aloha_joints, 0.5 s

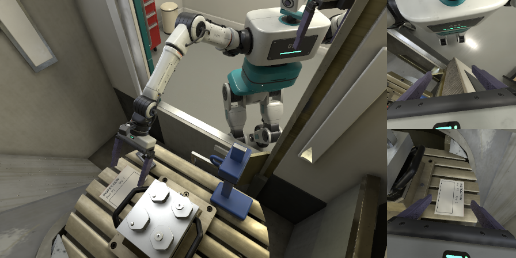R joints -38 139 -30 69 -10 20 2, 512 -747 59, 45 -43 -78, -70 -72 0, 124. L joints 139 0 -79 66 -45 115 -99, 303 -37 354, 0 0 -100, 0 100 0, 128. Torso joints 270. Camera 865 -552 732, -60 9 -80, 18 98 -2
[2.431, 0.005, -1.377, 1.152, -0.785, 2.012, -1.720, 1.00, -0.671, 2.432, -0.519, 1.206, -0.179, 0.342, 0.028, 0.97, 0.270]

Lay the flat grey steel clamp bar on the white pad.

[2.430, 0.006, -1.377, 1.153, -0.785, 2.011, -1.720, 1.00, -0.511, 2.563, -0.606, 1.423, -0.400, 0.481, 0.446, 0.97, 0.270]
